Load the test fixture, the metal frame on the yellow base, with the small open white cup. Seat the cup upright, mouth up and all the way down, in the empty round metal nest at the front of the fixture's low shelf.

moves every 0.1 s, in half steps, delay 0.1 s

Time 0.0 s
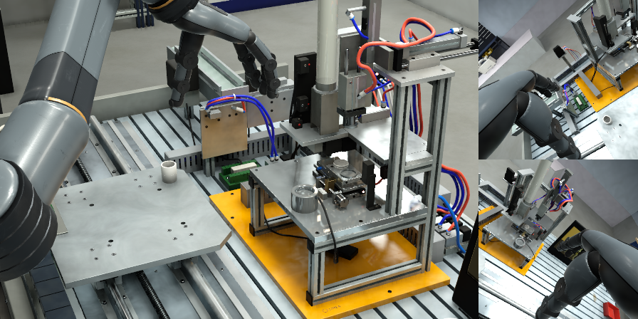C528 R490604492498600499590502543096t517487622i529606624m506607625r482607621e441603405 L444615593503600499409503459096t517513622i529394623m506393625r482393621e352614617

hold
R497504508
R495508518500498500500
R489520534501496497500
R483532551503494497500
R478540569503490497500
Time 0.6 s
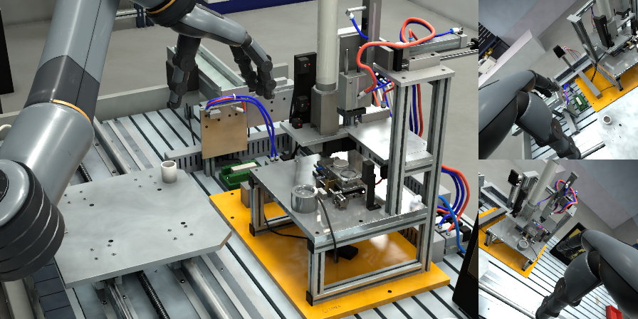C528 R488608499500600500589500545096t517487622i529606623m506607625r482607621e443606408 L444615593503600499409503459096t517513622i529394623m506393625r482393621e352614617

R475544581503488497500
R473550587503488497500
R474554588503488497500
R473554587503488497500t500502501i500499501m500499500r500498500
R472554585505488496500t500509503i500495502m500497501r500495500
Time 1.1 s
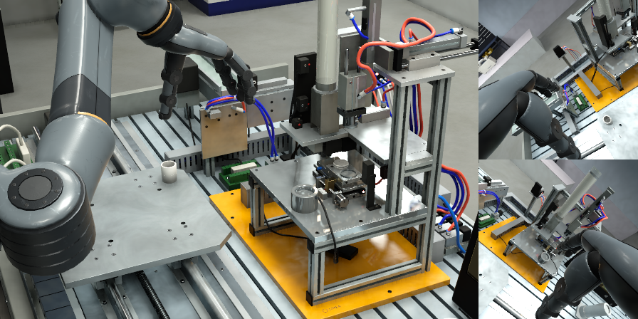C528 R481622522503600502584497555096t517488622i529606624m506607625r482606621e449614423 L445615593503600499409503459096t517513622i529394623m506393625r482393621e352614617

R472552585505488496500t500504501i500496501m500495500
R469554584505488496500t500503501i500496501r500496500
R471556583505488496500t500503500i499495500m500496499r500495500e505524555
R474560584503490497500t500504500i500495500m500495500e503522556
R474560584503490497500t500505500m500495500r500495500
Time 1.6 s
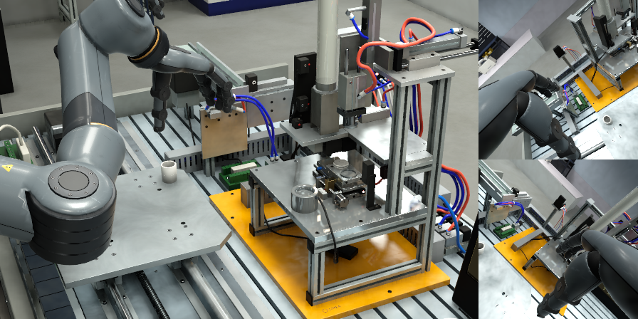C528 R473637546506600505577492563087t517495624i528597625m506600624r483599621e451621438 L444615593503600499409503459096t517513622i529394623m506393625r482393621e352614617

R473560582505488496500t500504500i500496500m500495500r500495500
R473562582505488496500t500504500i500496500m500495500r500495500
R474566579505488496500t500504500i500495500m500495500r500495500
R473568578505488496500t500504500i500496500m500495500r500495500
R475572577505488496500t500505500i500496500m500494500r500495500
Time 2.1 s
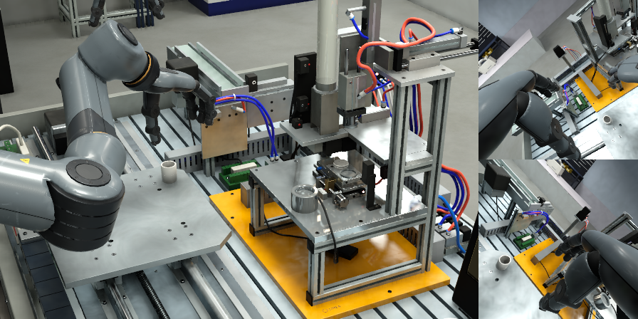C528 R466655568509599509569488571074t517502624i528591625m506592624r483591621e448629455 L444615593503600499409503459096t517513622i529394623m506393625r482393621e352614617

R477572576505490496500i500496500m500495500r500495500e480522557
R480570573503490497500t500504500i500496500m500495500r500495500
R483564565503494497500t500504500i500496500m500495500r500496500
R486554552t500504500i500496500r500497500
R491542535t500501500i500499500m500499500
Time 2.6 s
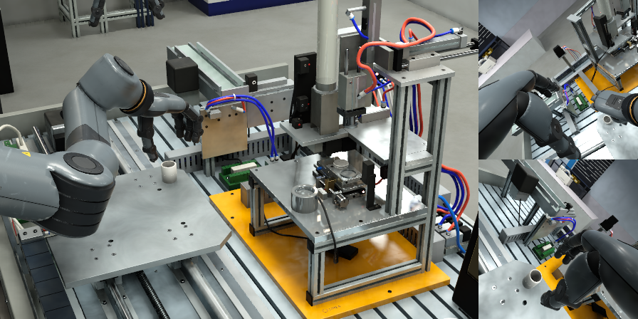C528 R460672586511599511563485576061t517507624i527585625m506585624r484585621e442634471 L444615594503600499409502459096t517513622i529394623m506393625r482393621e352614617

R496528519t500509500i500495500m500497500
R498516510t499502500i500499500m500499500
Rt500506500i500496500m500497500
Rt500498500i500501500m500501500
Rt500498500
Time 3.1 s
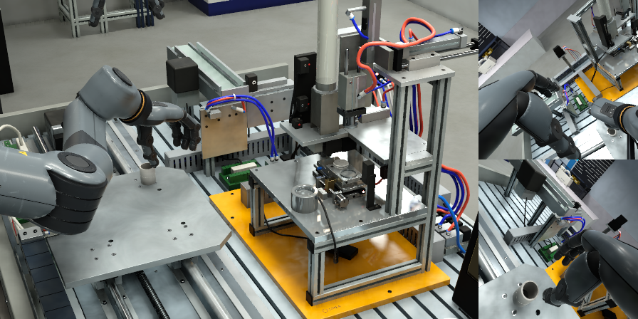C528 R459677590511599511564484576053t517513624i527582625m506582625r484584621e440636474 L445615593503600499409503459096t517513622i529394623m506393625r482393621e352614617

Rm500501500
hold
R492500497
R480500494
R461500491
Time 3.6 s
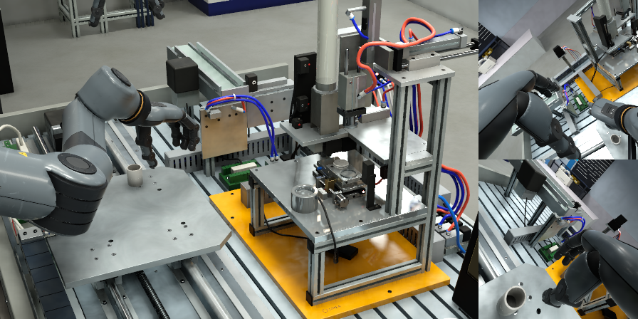C528 R457677589511599512564484576057t517510624i527583625m506584625r484584621e439637473 L445615593503600499409502459096t517513622i529394623m506393625r482393621e352614617

R446500487e500508489
R446498487
R460498489
R478500495
hold
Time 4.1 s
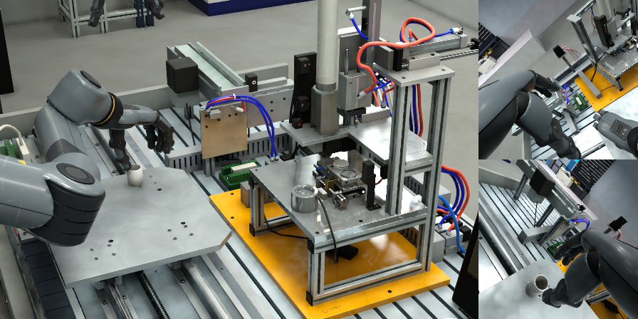C528 R446676586511599512564484575057t517510624i527583625m506584625r484584621e439639471 L444615593503600499409503459096t517513622i529394623m506393625r482393621e352614617

hold
hold
R497498499
R494498496
R489500496
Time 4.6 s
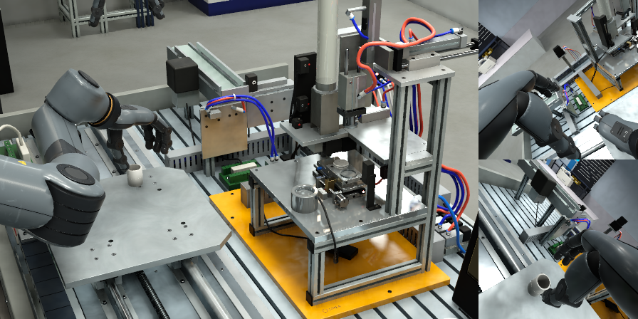C528 R445676586511599511564484575057t517510624i527583625m506584625r484584621e439639471 L444615593503600499409502459096t517513622i529394623m506393625r482393621e352614617

R488500497
R488500499
R493500499
hold
hold
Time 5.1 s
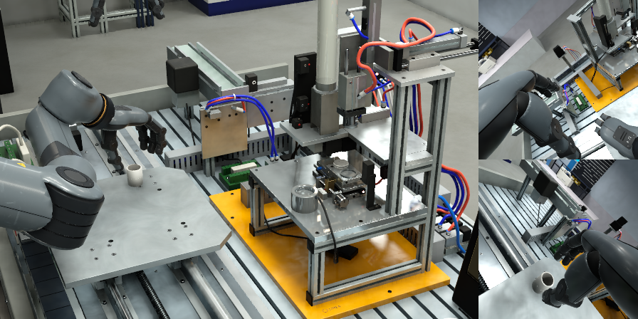C528 R443676586511599511564484575057t517510624i527583625m506584625r484584621e438640471 L444615593503600499409503459096t517513622i529394623m506393625r482393621e352614617

hold
R500512500t500501500i500499500r500497500
R500524500t500507500i500496500m500498500r501494500
R500536500t500504500i500495500m500495500r500495500
R500540500t500504500i500495500r500495500
R500532500t500504500i500495500m500495500r500495500
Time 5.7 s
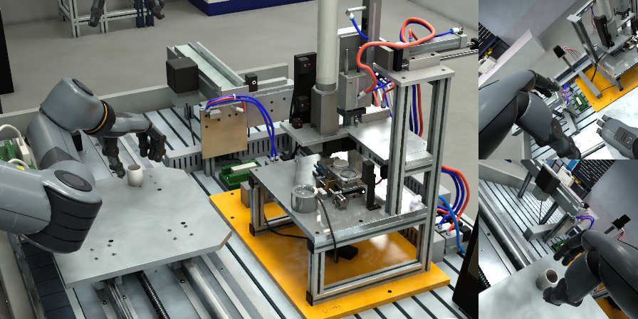C528 R443682586511599511564484576049t517515624i527579625m506581625r485579621e437642471 L444615593503600499409502459096t517513622i529394623m506393625r482393621e352614617

R500518500i500495500m500495500r500495500
R500508500t500504500i500495500m500495500r500495500
Rt500504500i499495500m500495500r500495500
Rt500504500i499494500m500495500r500495500
Rt500505500i499494500m500495500r500495500
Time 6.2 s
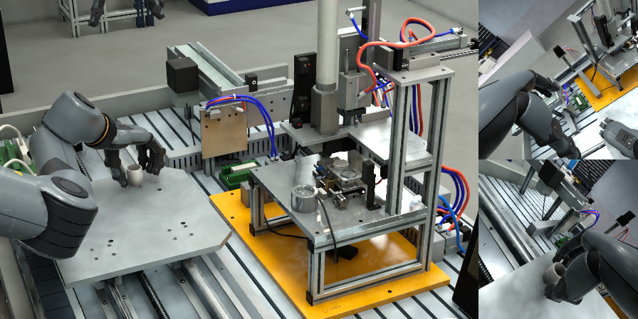C528 R443686586511599511564484576037t517520624i526572625m506573625r485571621e436643471 L444615593503600499409503459096t517513622i529394623m506393625r482393621e352614617

Rt500505500i499494500m500495500r500495500
Rt500505500i499494500m500495500r500495500
Rt500505500i499494500m500495500r500495500
Rt500500499i500499500m500495500r500495500
Ri500500499m500495500r500495500
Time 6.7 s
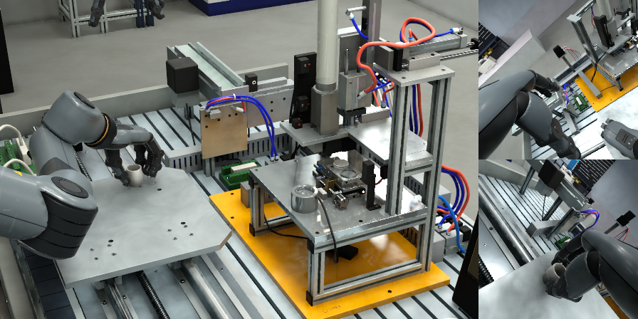C528 R443686586511599511564484576025t517524624i525566626m506566625r486564621e436643471 L444615593503600499409503459096t517513622i529394623m506393625r482393621e352614617

Rm500495500r500495500
R502492499t500503500i500497499m500500499
R500484500t501511498i499493499m500499499e509488500
R500470500t501518496i499489497m500498498
R500460500t502519495i499489497m500496498
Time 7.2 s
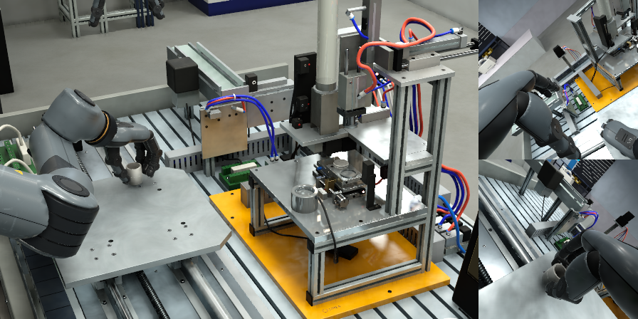C528 R443684586511599511564484575024t517524624i525565625m506563624r486558621e437641471 L444615593503600499409502459096t517513622i529394623m506393625r482393621e352614617

R501460502t501515497i499490498m500496499r500499500
R498468501t502514497
R498480501i499490497
R500494500
hold
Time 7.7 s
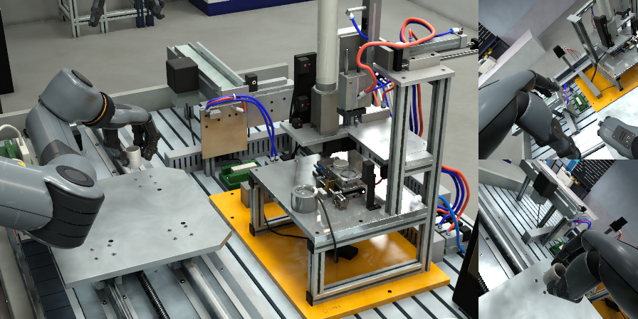C528 R443676586511599511564484575022t516525623i525565625m506563625r486558621e439639471 L444615593503600499409503459096t517513622i529394623m506393625r482393621e352614617

hold
R506492495501500502500
R515482489501502502500
R530472480503506501500
R543464470503510503500
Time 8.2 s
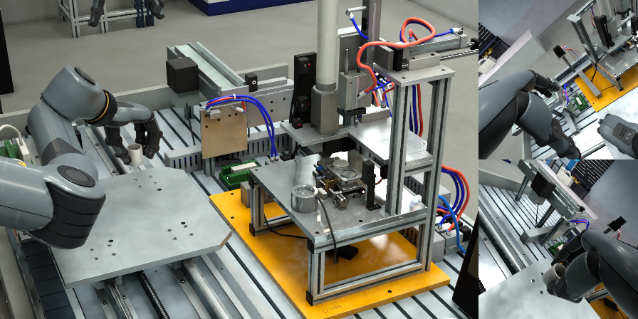C528 R445673584510599512565484575022t516525623i525565625m506563625r486557621e440639469 L444615593503600499409503459096t517513622i529394623m506393625r482393621e352614617

R558460459504512505500e523484459
R571458449505514506500e526482449
R578462443507514506500e519486445
R580466444506514504500e516488447
R581472446504514505500e514488452
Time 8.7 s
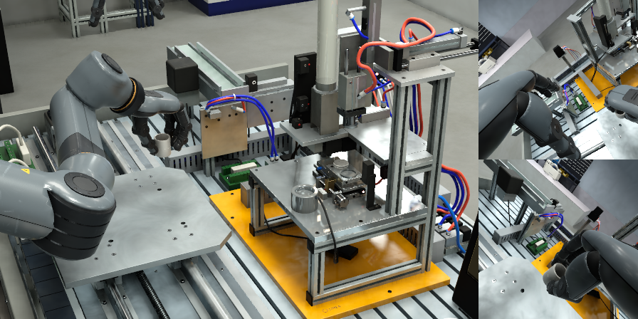C528 R464663572507598516574484566022t516525623i525565625m506563625r486557621e446635455 L445615593503600499409503459096t517513622i529394623m506393625r482393621e352614617

R582478448505514506500e511488456
R585480449507514506500
R587480446506514504500
R587484444504514505500
R588486443504514505500
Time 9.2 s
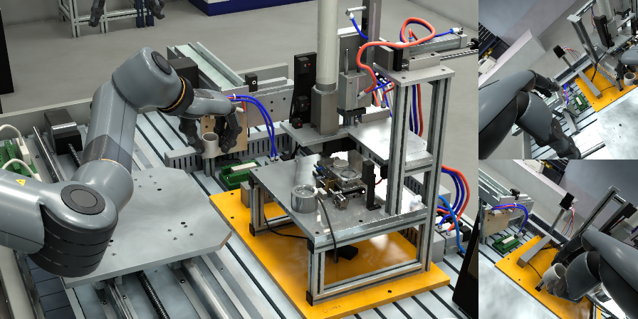C528 R487657557505598521582484554022t516525623i525565625m506563625r486557621e448632444 L444615593503600499409503459096t517513622i529394623m506393625r482393621e352614617

R589488445506514504500e504484470
R588492448506514504500e505484476
R585496449506514504500e504488481
R579502452503512503500t503515497i499490497
R567508459503506501500t503514497
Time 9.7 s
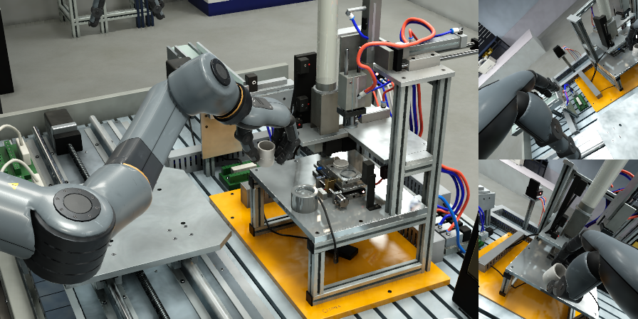C528 R511655543503597525589486543022t516525623i525565625m506563625r486557621e449628438 L444615593503600499409503459096t517513622i529394623m506393625r482393621e352614617

R557510466t503515497
R541516475t502517495i499488496m500495498
R528520483t502519495i499487496
R514520492t502517495i499488496
R505516496t502514497i499490497m500497499
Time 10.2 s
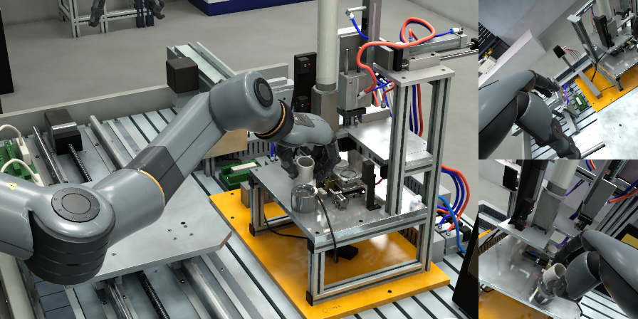C528 R523659535503597526590486541022t517526624i525564625m506563624r486557621e449629437 L445615593503600499409503459096t517513622i529394623m506393625r482393621e352614617

hold
hold
R500500500
hold
hold
R496504500497498503500
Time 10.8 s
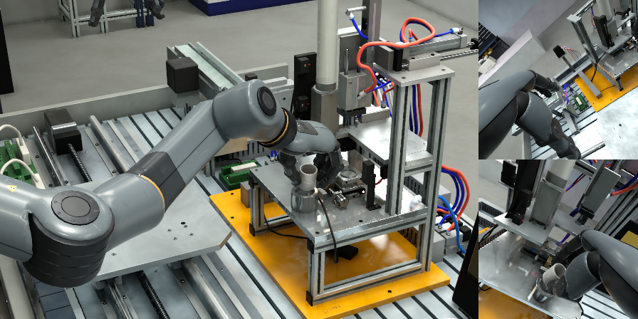C528 R523660535504597526590486541022t517525624i525564625m506563624r486557621e448629437 L445615593503600499409502459096t517513622i529394623m506393625r482393621e352614617

R493508499496498506500
R495508498
R498506496498500501500
R500506496
R502504495
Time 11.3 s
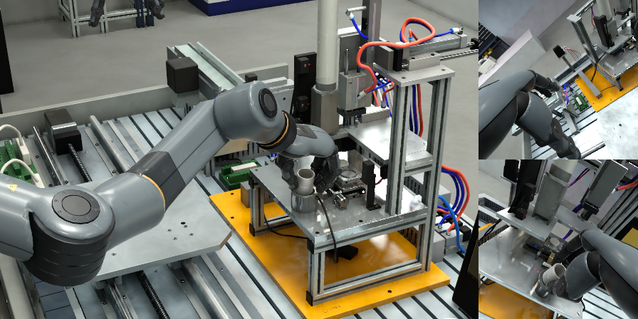C528 R522663535501597524590489542022t517525624i525564625m506563624r486557621e448629438 L444615593503600499409502459096t517513622i529394623m506393625r482393621e352614617

R502504495
R502504495
R499506498493500499500t501515496
R499506503487500495500t501517495i499488496m500496498
R498506505483500492500t501518495i499487496m500495498
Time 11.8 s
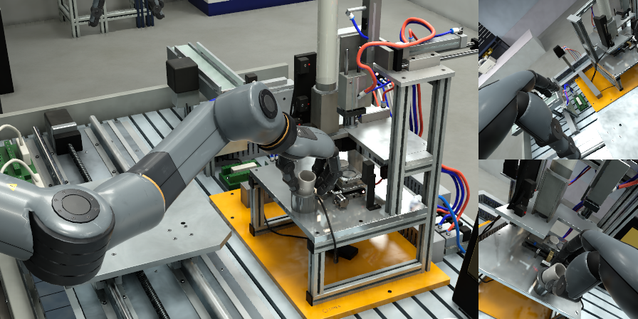C528 R522663535502598519590490543022t518526624i525565625m506563625r486557621e449629439 L444615593503600499409503459096t517513622i529394623m506393625r482393621e352614617

R498506505483500492500t501516495
R496506506483500492500t500513497i499489497m500496499
R496504506483500492500
R499504503489500494500t501513497
hold
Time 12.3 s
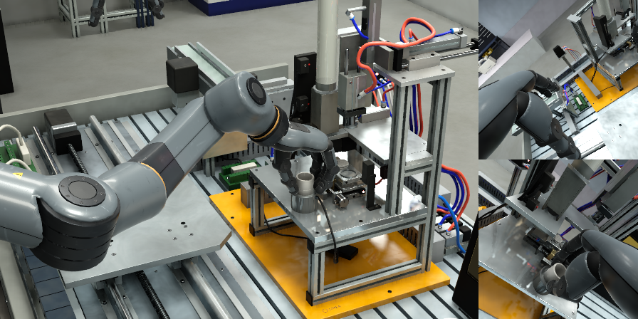C528 R522665536509599505589489544022t516525624i525564625m506563624r486557621e449627443 L444615593503600499409503459096t517513622i529394623m506393625r482393621e352614617

Rt502515497
Rt502517496i499488497
Rt501513497i499491497m500497499
Rt500504499i500497499m500499500
Rt500499500i500501500m500501500r500501500
Rt500498500i500501500r500502500
Rt500498500i500502500m500502500r500503500
Rt500497500i500502500m500503500r500503500
Rt500494500i501506500m500508500r499507500
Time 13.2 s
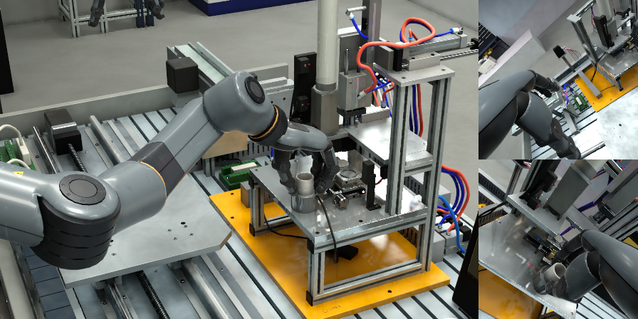C528 R522665536509599505589489544026t517524624i525567625m506565625r486560621e449627443 L444615593503600499409503459096t517513622i529394623m506393625r482393621e352614617

Rt500488500i501512500m500512500r499513500
Rt500488500i501509500
Rt500492500r499512500
Rt500501500
Rt500504500
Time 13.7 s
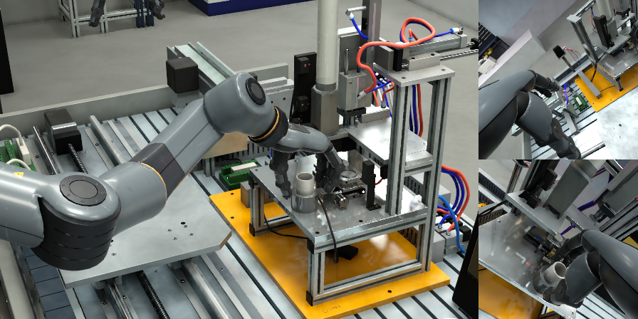C528 R522665536509599505589490544050t517511624i526578625m506577625r485575621e449628443 L445615593503600499409502459096t517513622i529394623m506393625r482393621e352614617

R498498501
R500490500
R500478500
R495460498e506478495
R489444494e508472488
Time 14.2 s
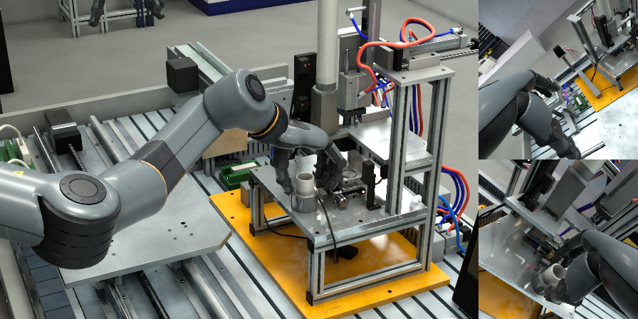C528 R522662536509599505589490544045t517516624i526578625m506577625r485578621e450625443 L445615593503600499409502459096t517513622i529394623m506393625r482393621e352614617

R470432487e506474473
R447432480e504482459
R430442470e497488449
R423462464e493494444
R428476466e491496451
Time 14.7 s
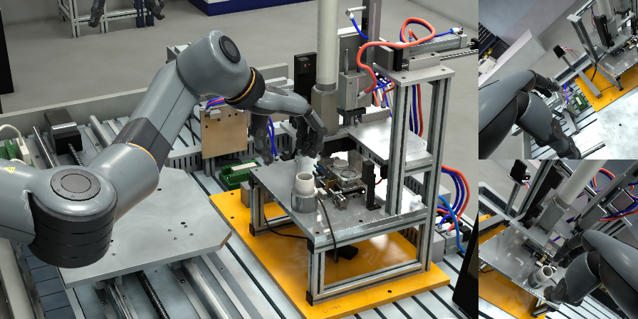C528 R509645531510599505589489544045t517516624i526578625m506577625r485578621e450621431 L445615593503600499409502459096t517513622i529394623m506393625r482393621e352614617

R439488472e490498463
R459490481
R475496487
R487498495
hold
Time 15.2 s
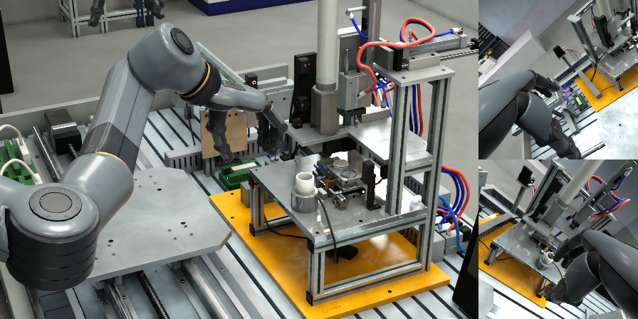C528 R497642525510599505589489544045t517516624i526578625m506577625r485578621e448621424 L444615593503600499409503459096t517513622i529394623m506393625r482393621e351614617

hold
hold
hold
hold
hold
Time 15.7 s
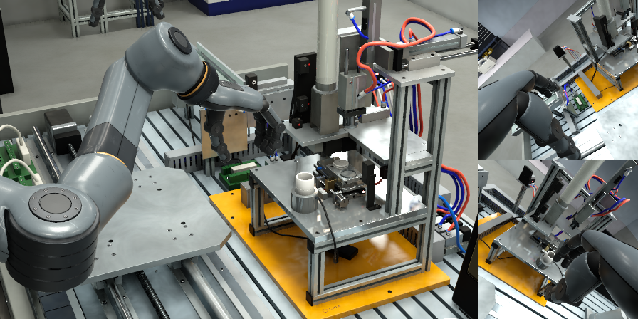C528 R497642525509599505589489544045t517516624i526578625m506577625r485578621e448621424 L444615593503600499409502459096t517513622i529394623m506393625r482393621e351614617

hold
hold
hold
hold
